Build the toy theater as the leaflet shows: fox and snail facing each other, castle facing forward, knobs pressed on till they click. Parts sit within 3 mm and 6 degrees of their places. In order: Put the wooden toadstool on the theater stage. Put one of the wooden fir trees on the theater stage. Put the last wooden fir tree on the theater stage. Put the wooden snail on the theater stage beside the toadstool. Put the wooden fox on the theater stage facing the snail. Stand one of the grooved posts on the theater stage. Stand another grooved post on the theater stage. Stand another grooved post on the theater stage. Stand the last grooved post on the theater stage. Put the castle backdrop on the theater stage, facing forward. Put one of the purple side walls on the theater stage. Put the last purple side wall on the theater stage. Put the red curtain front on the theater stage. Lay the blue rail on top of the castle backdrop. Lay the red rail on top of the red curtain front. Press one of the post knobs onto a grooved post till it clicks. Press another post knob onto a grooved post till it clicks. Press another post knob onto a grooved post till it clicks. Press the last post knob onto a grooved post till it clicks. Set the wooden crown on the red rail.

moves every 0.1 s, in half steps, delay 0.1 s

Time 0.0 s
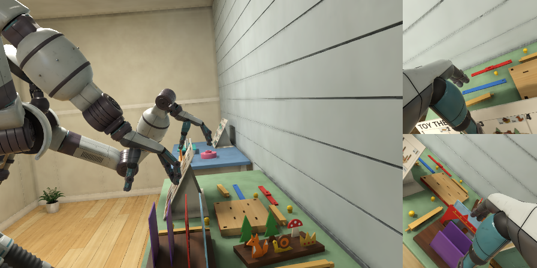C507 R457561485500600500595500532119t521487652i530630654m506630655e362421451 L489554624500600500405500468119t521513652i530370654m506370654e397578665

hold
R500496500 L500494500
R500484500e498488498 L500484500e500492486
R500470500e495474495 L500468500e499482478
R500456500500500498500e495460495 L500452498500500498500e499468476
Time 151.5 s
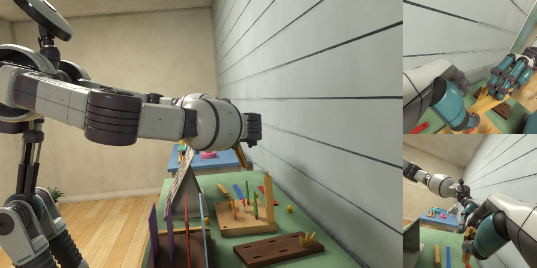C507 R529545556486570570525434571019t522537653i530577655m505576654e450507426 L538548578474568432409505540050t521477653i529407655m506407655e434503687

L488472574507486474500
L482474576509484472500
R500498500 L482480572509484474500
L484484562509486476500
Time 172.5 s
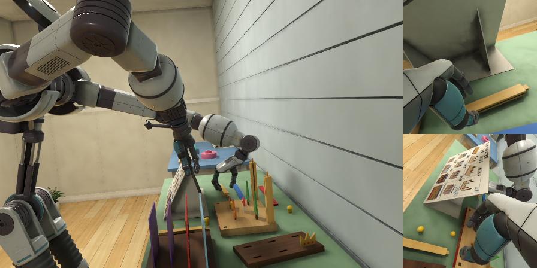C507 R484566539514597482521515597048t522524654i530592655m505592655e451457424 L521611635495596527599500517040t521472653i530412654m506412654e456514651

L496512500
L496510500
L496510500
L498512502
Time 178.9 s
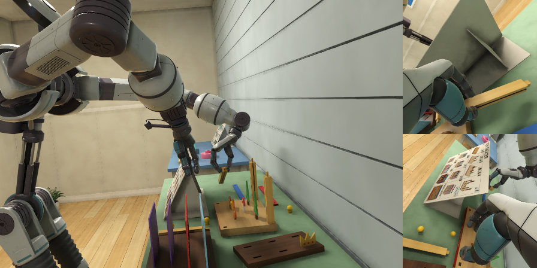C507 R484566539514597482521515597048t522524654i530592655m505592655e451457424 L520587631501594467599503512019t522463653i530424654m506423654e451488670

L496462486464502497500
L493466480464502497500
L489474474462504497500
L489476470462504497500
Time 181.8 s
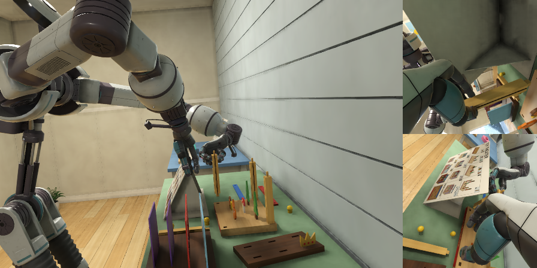C507 R484566538514597482521515597048t522524654i530592655m505592655e451457424 L509570595503528404600501503019t522463653i530424654m506423654e442499679

hold
hold
hold
hold
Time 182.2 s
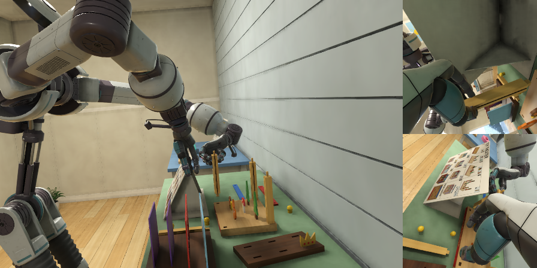C507 R484566538514597482521515597048t522524654i530592655m505592655e451457424 L508570595503528404600501503019t522463653i530424654m506423654e445495678

L500504498
L498512496500498498500
L496518494500496498500
L496518496502496500500
L496516496502496500500
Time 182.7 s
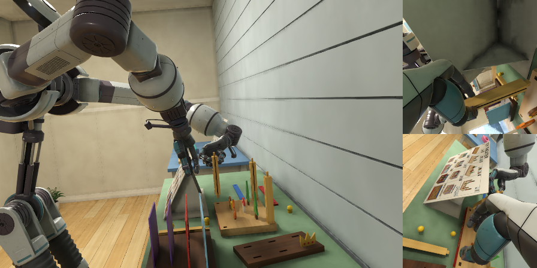C507 R484566538514597482521515597048t522524654i530592655m505592655e451457424 L508572594504528404600500504019t522463653i530424654m506423654e444496678

L498516496502496500500
L498514498500496500500
L500510498
L500504500500498498500
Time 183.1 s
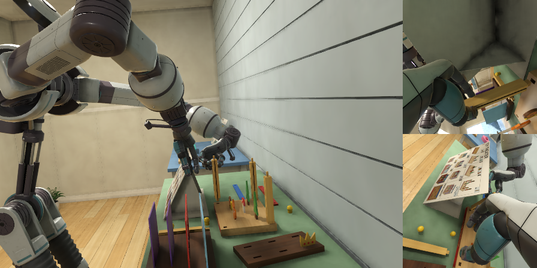C507 R484566538514597482521515597048t522524654i530592655m505592655e451457424 L508575593507529405600500507019t522463653i530424654m506423654e443497678

hold
hold
hold
L500502498
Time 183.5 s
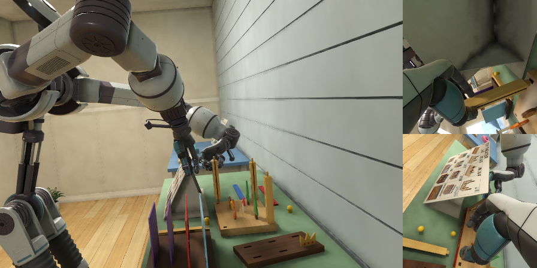C507 R484566538514597482521515597048t522524654i530592655m505592655e451457424 L508576594508529405600499508019t522463653i530424654m506423654e443497679

L498504498
L498506498
L500504498
L500504498
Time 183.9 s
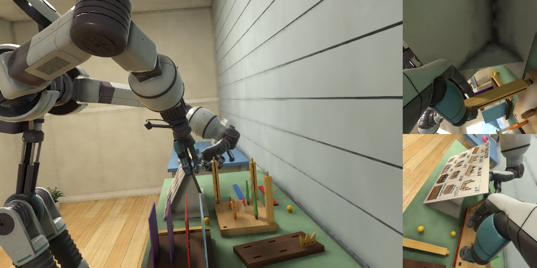C507 R484566538514597482521515597048t522524654i530592655m505592655e451457424 L508577593508529405600499508019t522463653i530424654m506423654e443498679

hold
hold
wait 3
L500502502
L500504502t503484495i499511496
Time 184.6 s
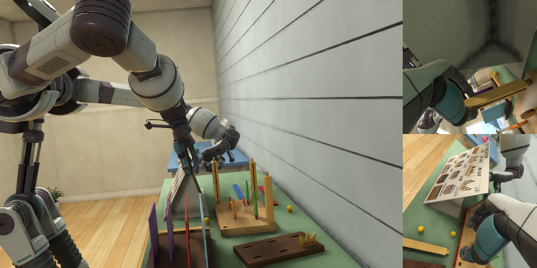C507 R484566538514597482521515597048t522524654i530592655m505592655e451457424 L508577593508529405600499508019t522463653i530424654m506423654e443498678

L498506502
L500504500
L500504500
L500506500
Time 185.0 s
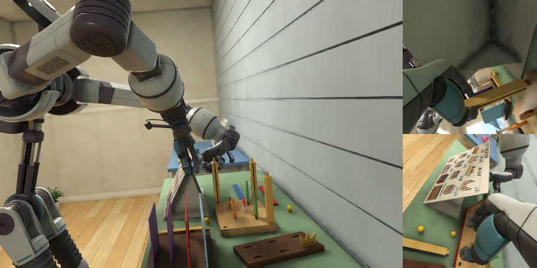C507 R484566538514597482521515597048t522524654i530592655m505592655e451457424 L508578593508529405600499508019t522463653i530424654m506423654e443499678

L498506500e504496496
L500504500
L500504500
L498508502
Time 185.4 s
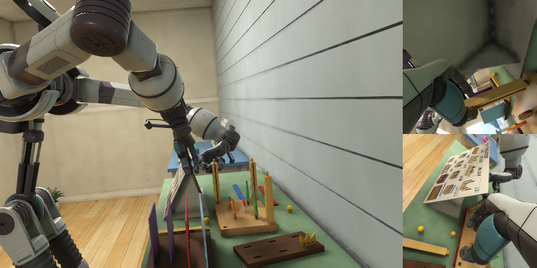C507 R484566539514597482521515597048t522524654i530592655m505592655e451457424 L508579593508529405600499508019t522463653i530424654m506424654e444498678

L498508502
L500508500
L500512500
L500510498
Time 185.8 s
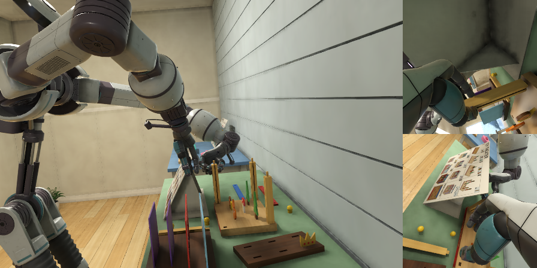C507 R484566539514597482521515597048t522524654i530592655m505592655e451457424 L507581593508529405600499508019t522463653i530424654m506424654e444499677

L500508498
L500506500
L500500500
hold
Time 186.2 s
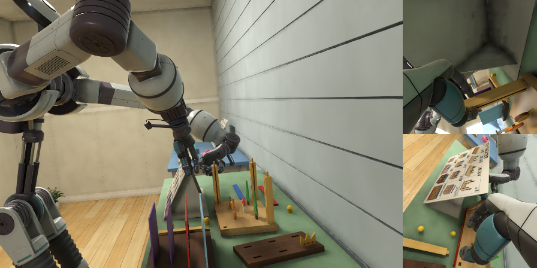C507 R484566538514597482521515597048t522524654i530592655m505592655e451457424 L507582593508529405600499508019t521463653i530424654m506424654e444500677

hold
hold
hold
hold
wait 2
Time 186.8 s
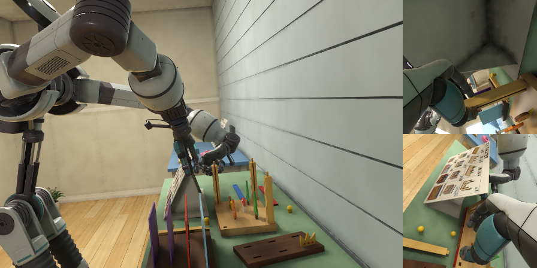C507 R484566538514597482521515597048t522524654i530592655m505592655e451457424 L507581593508529405600499508019t522463653i530424654m506424654e444500677

L500502500
L502504500
hold
L500506498
L500508498
L500500500
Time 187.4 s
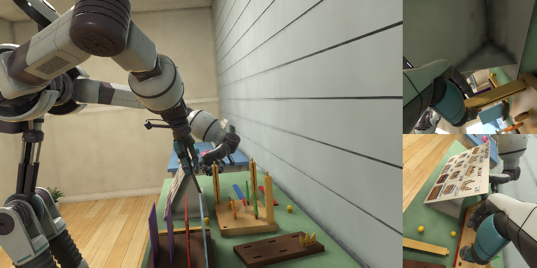C507 R484566538514597482521515597048t522524654i530592655m505592655e451457424 L508582593508529405600499508019t521463653i529424654m506424654e444500676

hold
hold
hold
hold
hold
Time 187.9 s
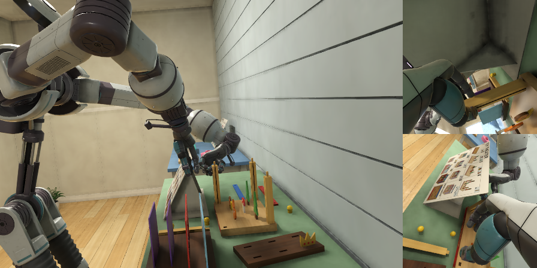C507 R484566538514597482521515597048t522524654i530592655m505592655e451457424 L508582593508529405600499508019t522463653i530424654m506424654e444500677

R488508496502496498500t500503500i500498500m500498500 Lt502485496i500509497
R474518491504494496500t500507500i500495500m500495500 Lt501493499i500504499m500502500
R456530485506490494500t500507500i500494500m500494500 L500500498t500501500i499500500m500499500
R450534481506488490500t500505500i500494500m500494500 Li500499500
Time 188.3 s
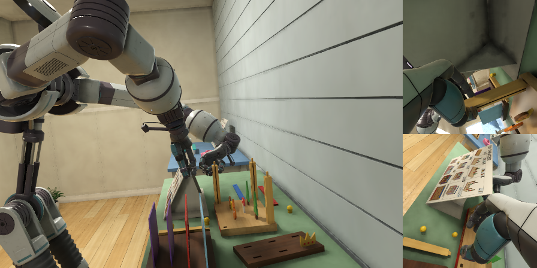C507 R481568538517597484519513597040t522528654i530589655m505589655e449459422 L508582593508529405600499508020t521464653i530424654m506423654e444500677

R440540482508484490500t500504499i500497499m500498499
R438540484508484490500t500501500i500498500m500498500 L500500502t501500500i500499500m500499500
R436542484508484490500e463552457 L500498512t500501500i500498500m500498500
R438542484508486490500 L501496524t500506500i500493500m500493500
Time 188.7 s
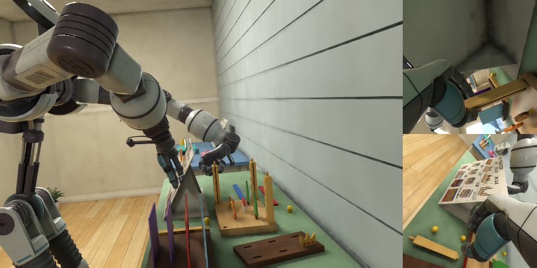C507 R469576534525596491509507599032t522532653i530584655m505585655e443469414 L508582593508529405600499508023t522465653i529422654m506422654e444500677

R440548482508486490500 L499488538t500510500i500489500m500490500
R443556479508486492500 L497484550500500502500t500508500i500490500m500490500
R454562481506488494500 L502476562502494506500t500504500
R464562487506490494500 L508472566506488510500
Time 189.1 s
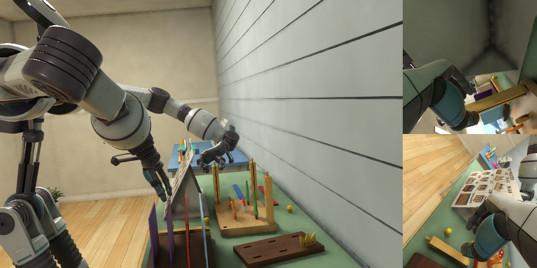C507 R458586531532595498499502600032t522532653i530584655m505584655e435481406 L507579602508529405600500508043t521474653i529411654m506411654e442499679

R476568493 L513474558508482518500
R486568496502498498500e494550500 L519476544511476522500
R496562498 L525478535511474524500e489476520
R502556500 L529478533511474522500
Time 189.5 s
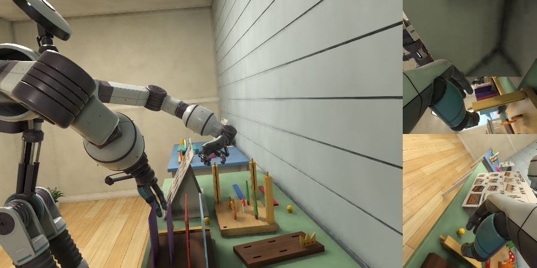C507 R453599530534594501496500600032t522532653i530584655m505584655e431492403 L511574612517537409597511523044t521475653i529410654m506410654e438496685

R504546498 L531474533511474522500
R504538498 L529470533513474522500
R500530500 L527472531513474524500
R498524502 L527476529511472524500
